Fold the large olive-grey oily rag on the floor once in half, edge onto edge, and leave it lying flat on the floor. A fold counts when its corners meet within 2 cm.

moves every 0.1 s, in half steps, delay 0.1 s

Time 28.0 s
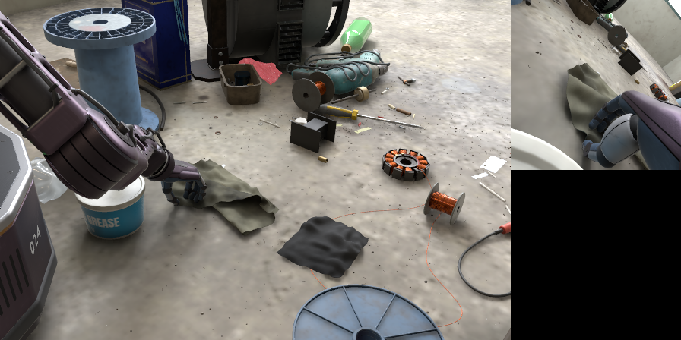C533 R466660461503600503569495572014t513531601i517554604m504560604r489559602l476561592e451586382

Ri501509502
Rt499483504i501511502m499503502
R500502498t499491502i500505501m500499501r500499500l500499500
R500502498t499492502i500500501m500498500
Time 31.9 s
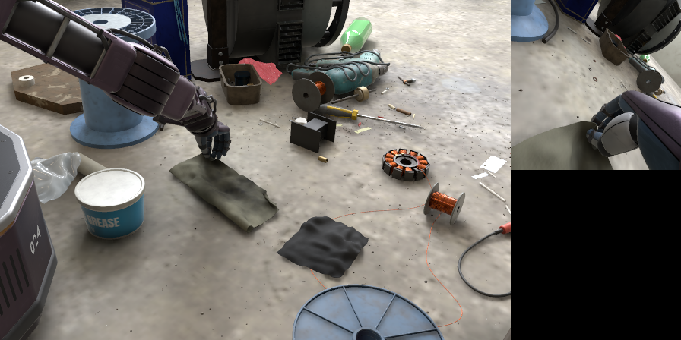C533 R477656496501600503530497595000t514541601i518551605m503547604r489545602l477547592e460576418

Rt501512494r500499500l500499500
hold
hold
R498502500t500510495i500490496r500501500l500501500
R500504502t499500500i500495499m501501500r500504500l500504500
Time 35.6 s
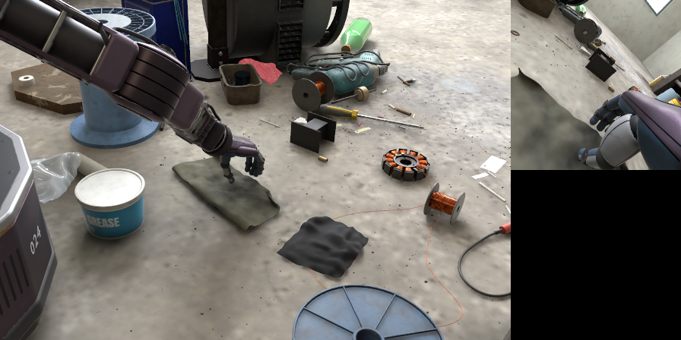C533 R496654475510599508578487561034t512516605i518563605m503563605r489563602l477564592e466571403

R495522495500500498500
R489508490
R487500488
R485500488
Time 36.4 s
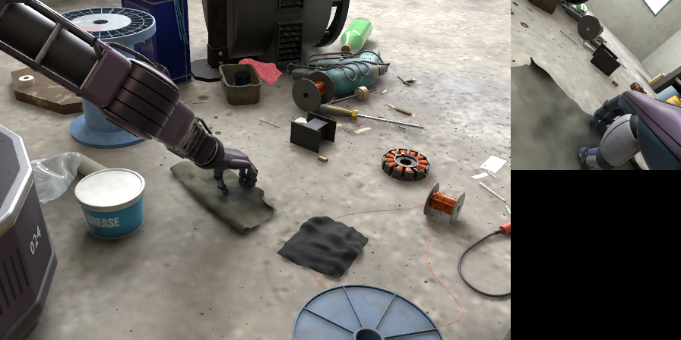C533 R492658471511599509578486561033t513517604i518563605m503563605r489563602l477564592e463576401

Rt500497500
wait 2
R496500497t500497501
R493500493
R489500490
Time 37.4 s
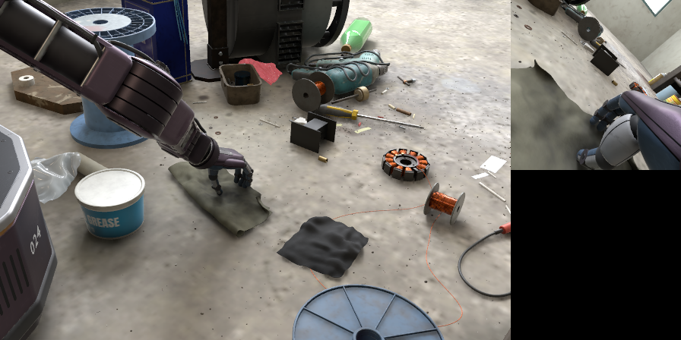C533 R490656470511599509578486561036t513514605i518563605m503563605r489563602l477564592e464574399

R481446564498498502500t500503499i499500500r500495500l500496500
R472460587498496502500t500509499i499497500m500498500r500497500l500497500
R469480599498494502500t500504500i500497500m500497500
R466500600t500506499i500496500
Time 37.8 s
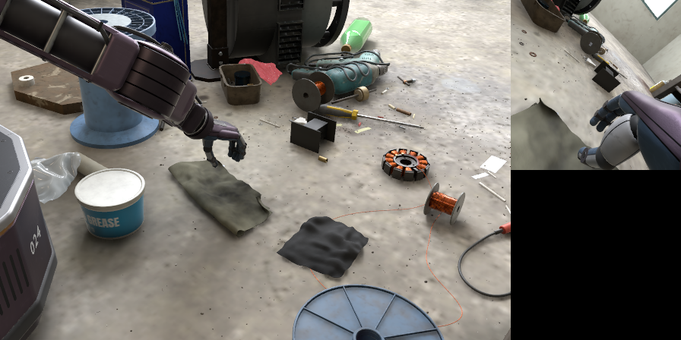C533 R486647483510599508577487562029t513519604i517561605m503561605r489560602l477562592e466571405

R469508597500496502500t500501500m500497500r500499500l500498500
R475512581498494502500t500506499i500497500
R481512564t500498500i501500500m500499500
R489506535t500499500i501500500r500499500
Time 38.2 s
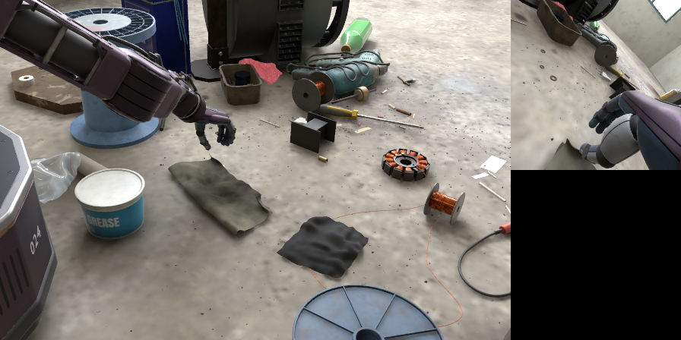C533 R480649501508599506575490565022t513523604i518557605m503558605r489559602l477560592e457579420

R494502511i500501500
hold
hold
hold
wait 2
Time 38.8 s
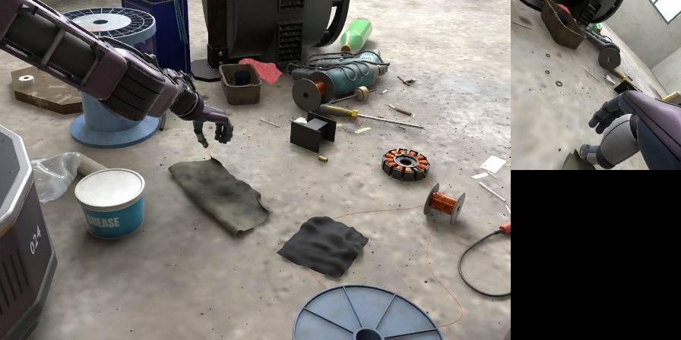C533 R479649504508599507575489565024t513521604i518558605m503558605r489558602l477560592e454581424

hold
R499514492
R496530485
R496540487
R499536496
R504524503
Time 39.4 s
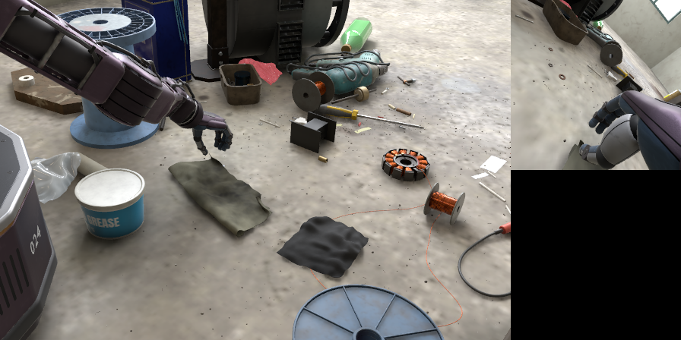C533 R479654502508599506575489565024t513521604i518558605m503558605r489558602l477560592e453583423

R507510507
R511500508
R511498510
R511500510
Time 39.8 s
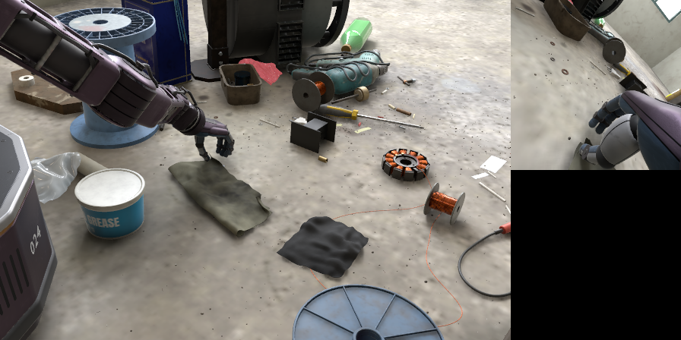C533 R480658503508599507575489565024t513521604i518558605m503558605r489558602l477560592e450584426

R509502507
R509502507
R509504507
hold
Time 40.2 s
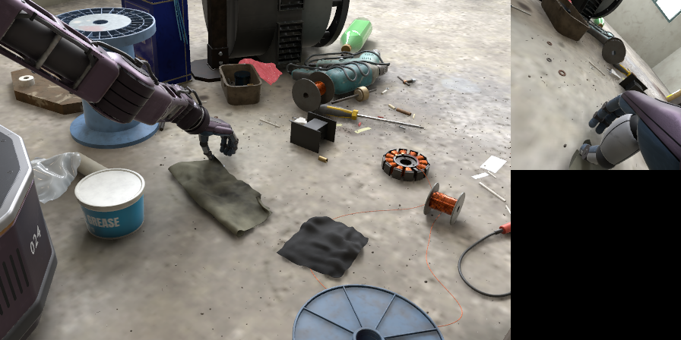C533 R482658505508599507575489565024t513521604i518558605m503558605r489558602l477560592e449584428

hold
hold
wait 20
R500478498
R497458494500498502500t500498500i500501500m500501500r500502500l500502500e536478475
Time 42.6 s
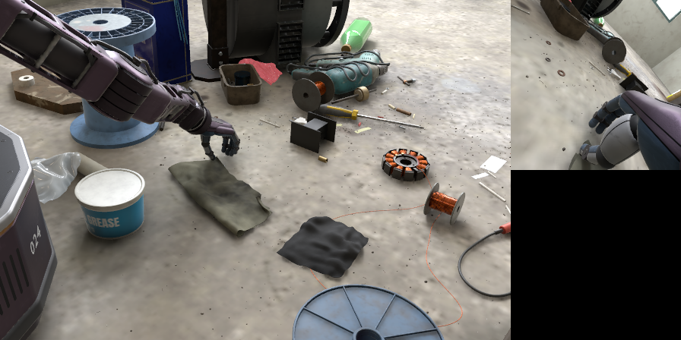C533 R483659506508599507575489565024t513521604i518558605m503558605r489558602l477560592e448584430

R492436483499496504500e554464457
R482428469496494503500t500495500i500504500m500504500r500504500l500504500e562454448
R472426452495494505500
R464436439493492505500t500494500i500506500m500506500r500505500l500505500
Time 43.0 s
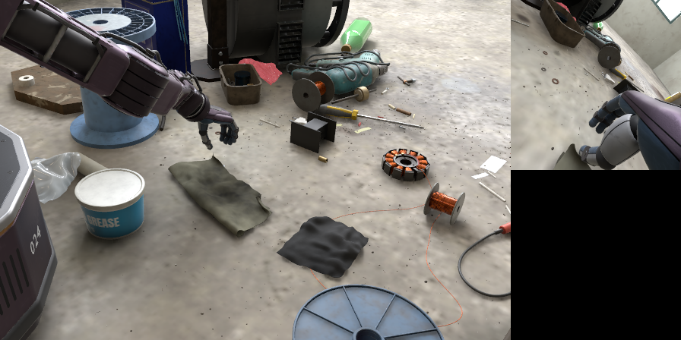C533 R481648502507600506574491567028t513519604i518559605m503559605r489560602l477562592e457578422

R459448430493492507500i500504500r500504500
R457458430493492507500t500495500i500505500m500506500r500506500l500506499
R462470436493492507500t500496500i500504500
R469480447493492505500l500503500
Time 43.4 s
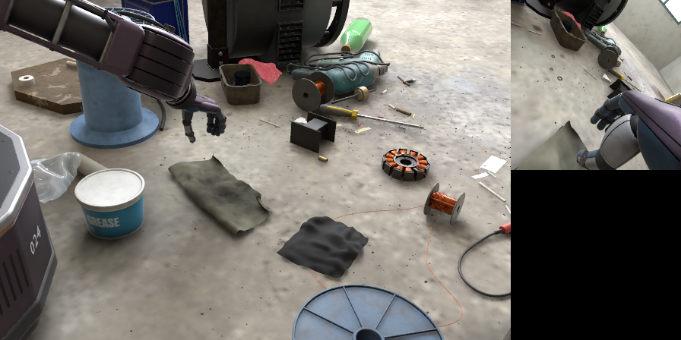C533 R473637489503600503570496571039t513513604i518565605m503565605r489566602l477567592e468566411

R482488469
R492494487
R498498498500500502500
R500500500
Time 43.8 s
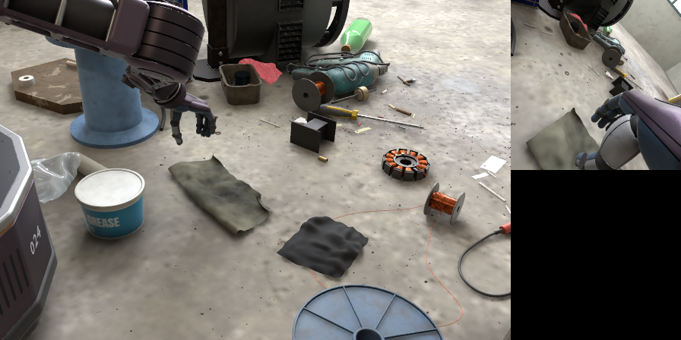C533 R469634482501600500568499573045t512511604i518568605m503568605r489568602l477570592e472559407

hold
hold
hold
R510504517502502498500t500501500m500499500r500497500l500497500
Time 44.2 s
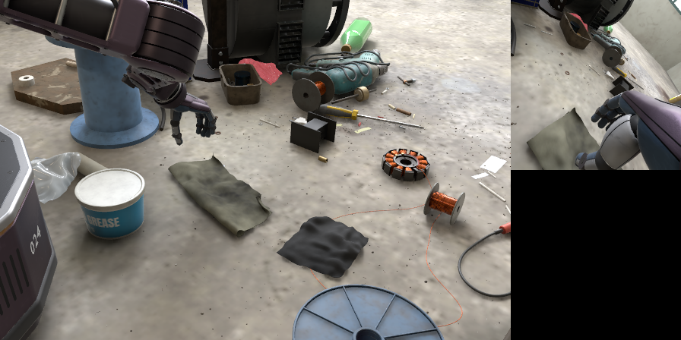C533 R469634482500600500568500573045t512511604i518568605m503568605r489568602l477570592e472559407

R521512539505506495500t500507500i500497500m500498500r500494500l500494500
R532522561505508493500t500505500i500495500m500495500r500495500l500497500
R539530570507510493500t500505500i500490500m500495500r500495500l500496500
R540544574507510493500t500503500i500495500m500495500r500495500l500496500
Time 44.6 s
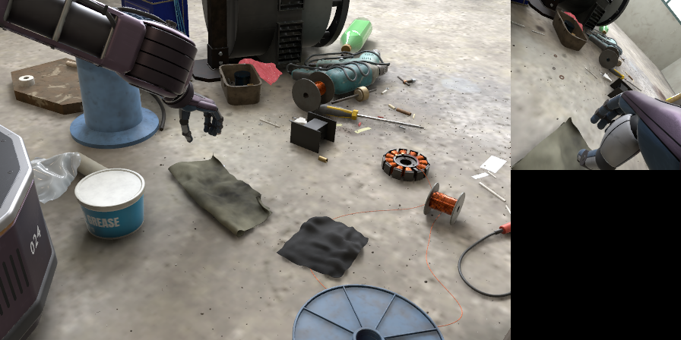C533 R474637491503600502571496571037t513515604i518565605m503565605r489563602l477566592e468566410

R537560568507508493500t500503500i500495500m500495500r500495500
R526570550505506495500t500503500m500495500l500496500
R514570528505506495500t500503500
R505560511t500503500i500498500m500499500
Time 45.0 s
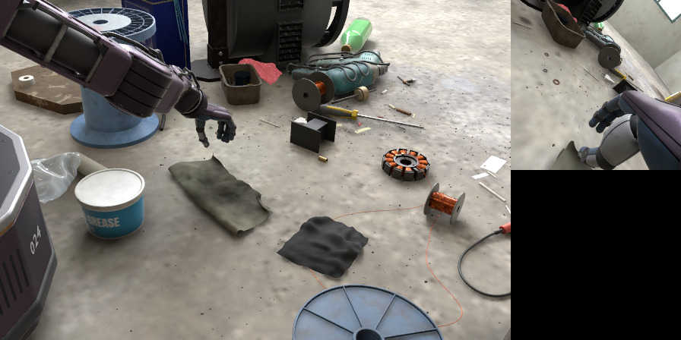C533 R481649503506600505574492567027t513519604i518558605m503559605r489558602l476561592e457578422

R501546504t501510498i500494499m500497499
R506524503t500502500i500498500m500499500
R509510505t500499501i500501500
R511502506m500501500
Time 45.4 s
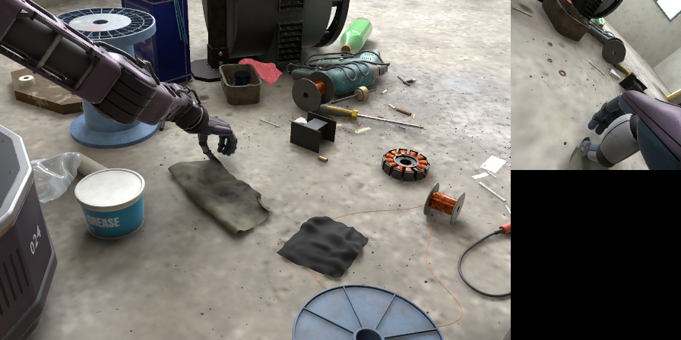C533 R482657504508599506575490566019t513524604i518555605m503557605r489558602l476560592e450584427

R511502508m500501500
R511502508
R509502507
R509502505
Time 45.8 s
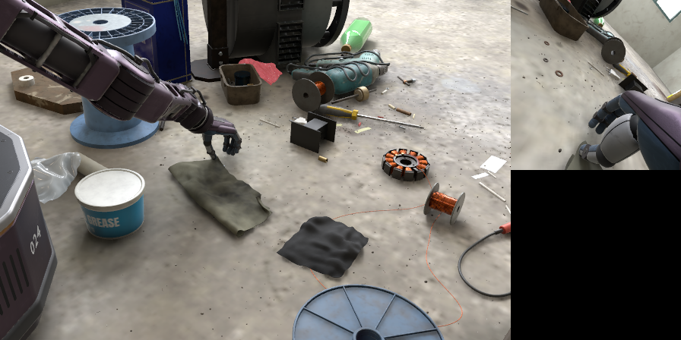C533 R484658506508599507575490565024t513521605i518557605m503558605r489558602l476560592e449584429

R509504505
hold
R502500502
hold
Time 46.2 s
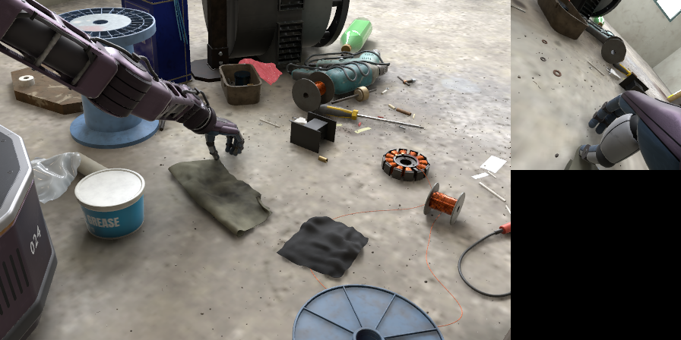C533 R485659506508599507575490565024t513521605i518557605m503558605r489558602l476560592e448583432

Rt500501499
hold
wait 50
R501476496
R504454486t500499500i500501500m500501500r500501500l500501500
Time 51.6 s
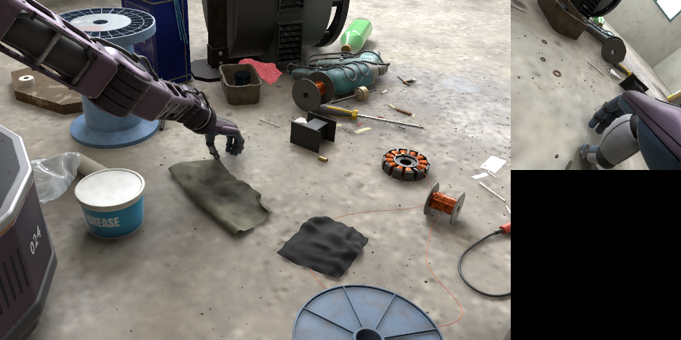C533 R485659507508599507575490565023t513521604i518557605m503558605r489558602l476560592e447583432

R511438463500502500500e563464436
R515442437502506498500t500498500i500502500m500502500r500502500l500502500e569456423
R518456414502508498500
R522478400500508498500t500497500i500503500m500502500r500503500l500502500
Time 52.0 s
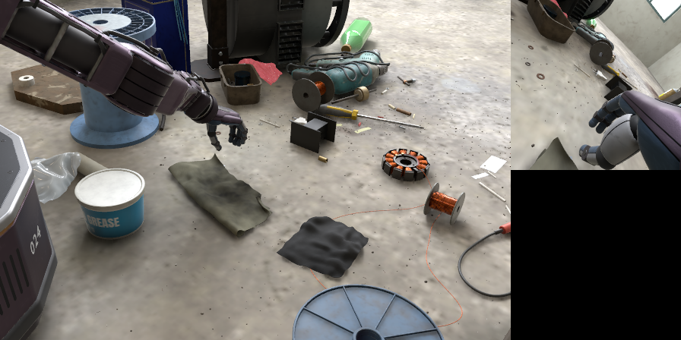C533 R487648498509599508576488563026t513520604i518559605m503559605r489559602l476561592e458578421

R522498396500508500500m500502500
R522510400500508498500t500497500i500503500m500503500r500503500l501503500
R517516416502508498500
R515518435500506498500
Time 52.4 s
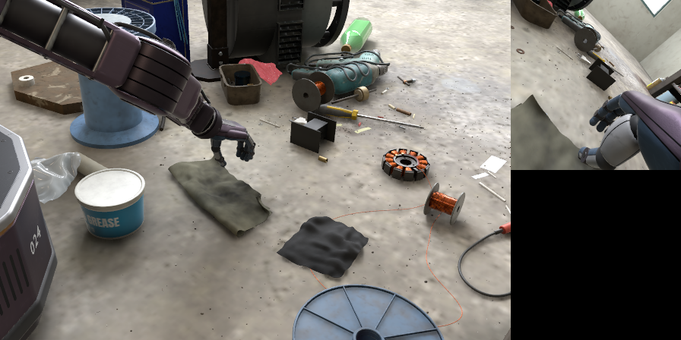C533 R491647478511599508579487559032t513517604i518562605m503562605r489562602l477564592e467570405

R509512463500504500500
hold
hold
hold
R500512500
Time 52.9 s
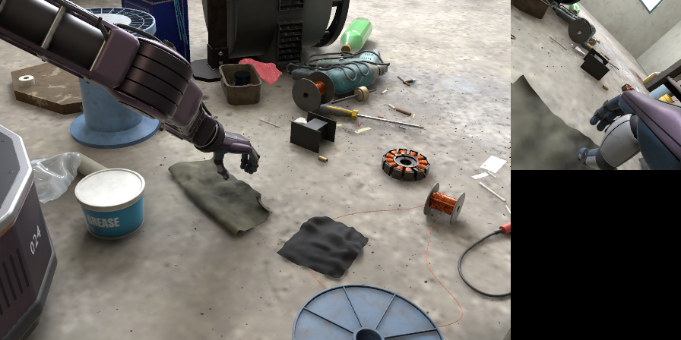C533 R493649472511599508581486557034t513517604i518563605m503563605r489563602l477565592e467569400

R500524500
R500532500
R500532500
R500530500
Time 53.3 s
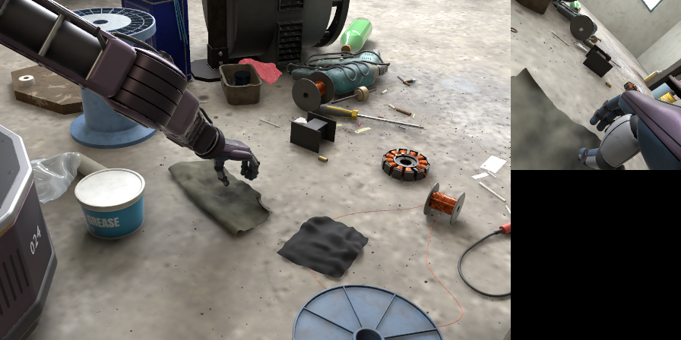C533 R493654472511599508581486557034t513516604i518563605m503563605r489563602l477565592e465572401

R498524498
R493514495
R489504492
R487500492
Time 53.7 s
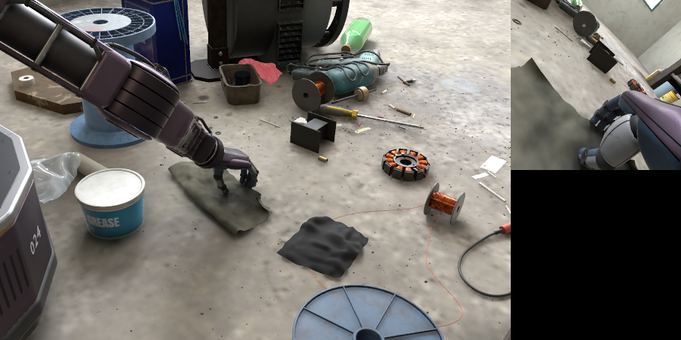C533 R492658471511599508581486557034t513517604i518563605m503563605r489563602l477565592e463576401

R487500490e503496494
R485500490
R487498490
hold
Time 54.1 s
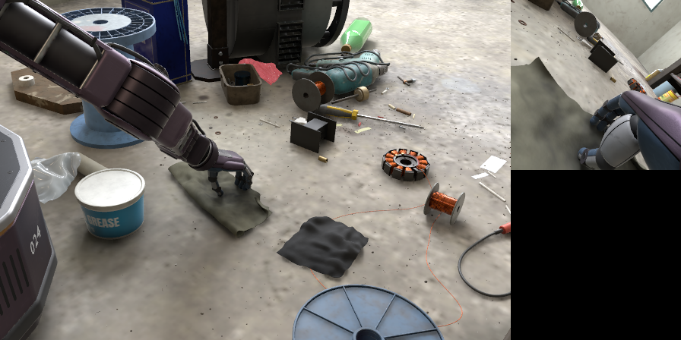C533 R490658469511599508581486557034t513517604i518563605m503563605r489563602l477565592e463576400

R496498497
hold
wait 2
R496500497
R491500495
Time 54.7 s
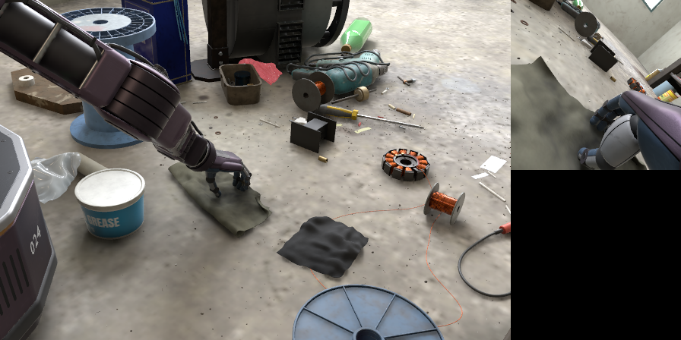C533 R489658469511599508581486557034t513517604i518563605m503563605r489563602l477565592e463576399

R489502492
R489500492
hold
R496500497t500499501
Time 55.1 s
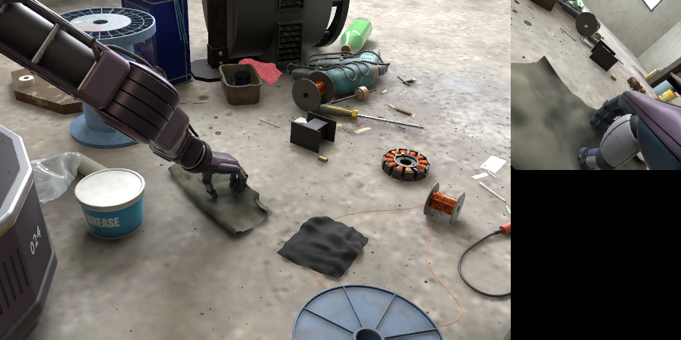C533 R487658467511599508581486557033t513517604i518563605m503563605r489563602l477565592e463576398

hold
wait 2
R497484508500498500500t500498500
R494468517500496500500
R491460537500492498500
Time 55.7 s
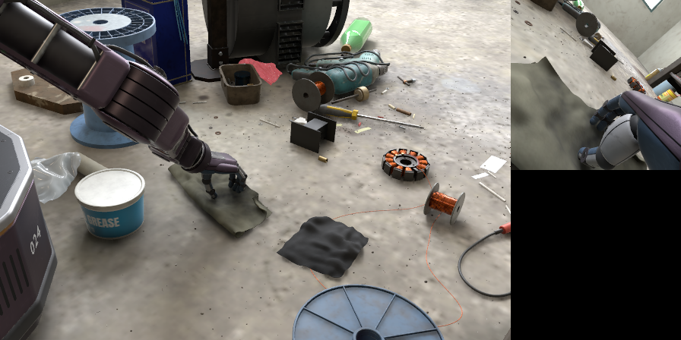C533 R486658468511599508581487558033t513517605i518563605m503563605r489563602l477565592e463575397

R487466555500490498500
R480478570500488500500
R480492574500488500500t500501500
R481512568500488500500
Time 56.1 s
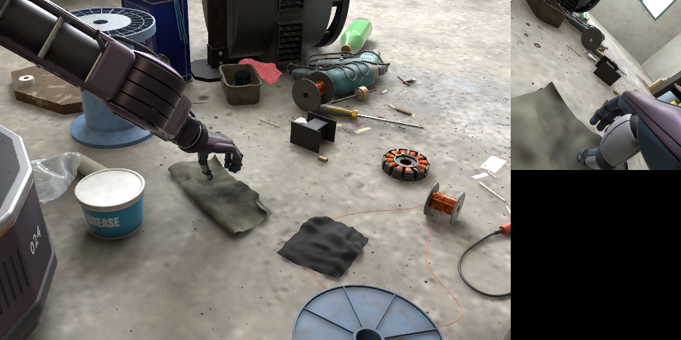C533 R484651478511599509577486563035t512515605i518563605m503563605r489563602l477565592e464574402

R485528554500488500500
R490536533
R494532513
R492520499
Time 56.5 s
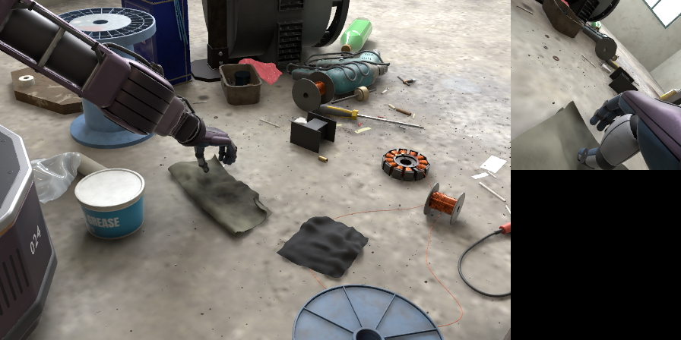C533 R481656489510599509572486568034t513516605i518563605m503563605r489563602l477565592e459580411

R489506492
R485500488e503496492
R485500488t500499500
hold
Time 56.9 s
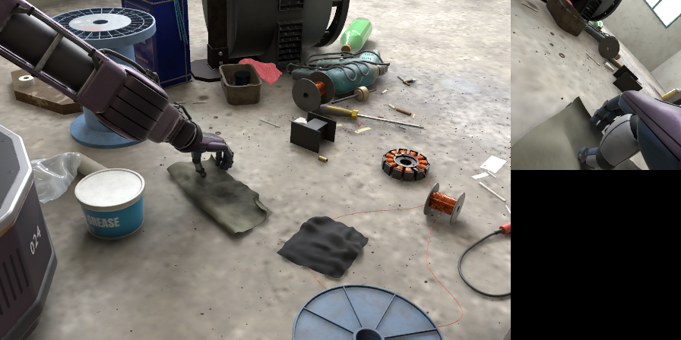C533 R479658488510599509572486568033t512517605i518563605m503563605r489563602l477565592e457582410

R496500497
hold
Rt500498500
hold
R498490500
R498474498
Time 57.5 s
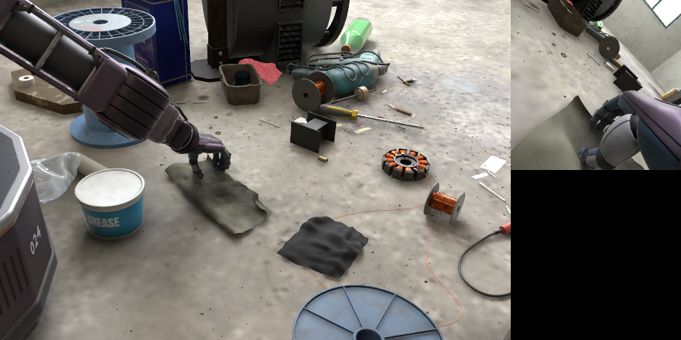C533 R478658487510599509572486568034t512517604i518563605m503563605r489563602l477565592e458581410

R497452496500500502500t500498500i500501500m500501500r500501500l500501500
R495434493496498503500t500499500
R488424486493498505500t500496500i500504500m500504500r500504500l500504500
R479420479493498507500t500497500
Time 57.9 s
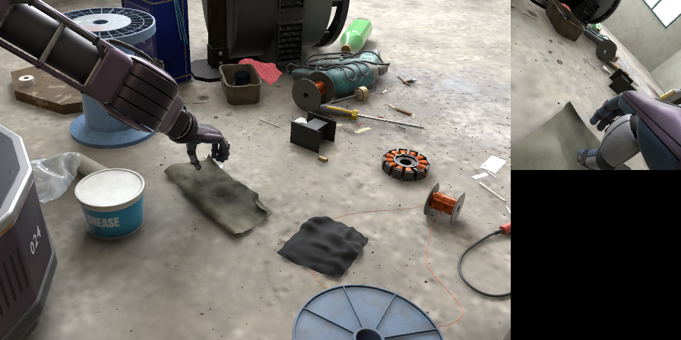C533 R477650486509599509572487568036t512515604i518563605m503563605r489564602l477565592e462576407

R468424471493498509500t500494500i500506500m500506500r500506500l500506500e546418490
R462432465493496509500
R462444465491496507500t500494500i500506500m500506500r500506500l500506499
R466456467491498507500
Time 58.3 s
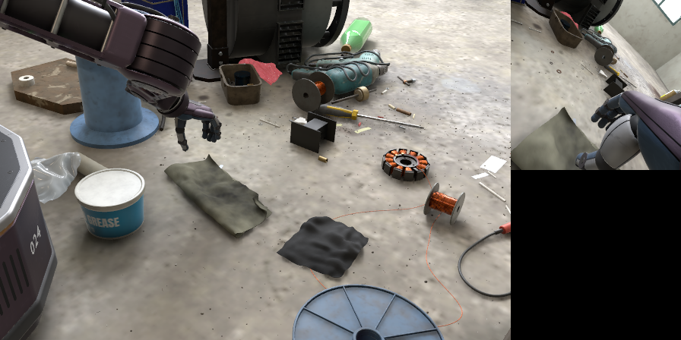C533 R471636481504600504571494570047t512510604i518569605m503569605r489569602l477572592e471560405

R475472476493498507500l500502500
hold
R496496497
hold
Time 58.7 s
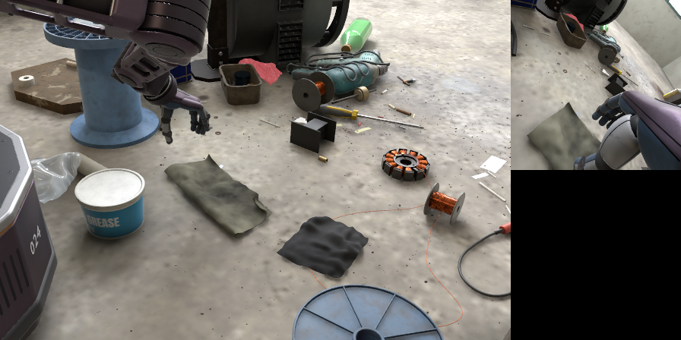C533 R466629476500600500570500571054t512506604i518573605m503573605r489573602l477575592e474550406

hold
hold
hold
hold
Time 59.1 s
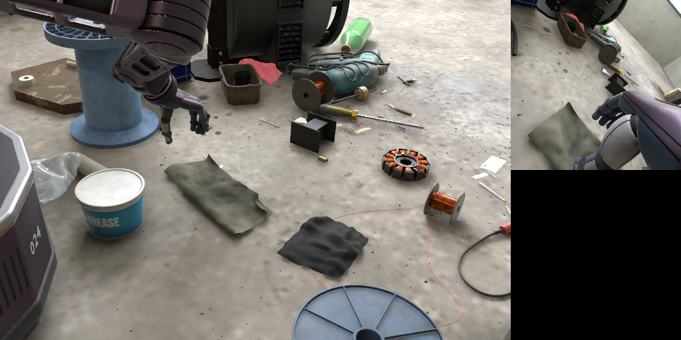C533 R466629476500600500570500571054t512506604i518573605m503573605r489573602l477575592e474550406

hold
hold
hold
hold
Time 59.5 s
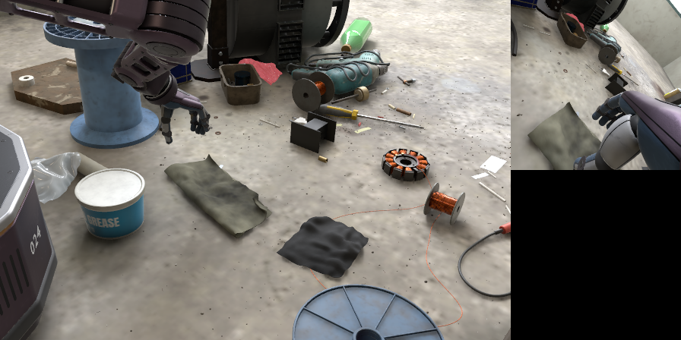C533 R466629476500600500570500571054t512506604i518573605m503573605r489573602l477575592e474550406

done
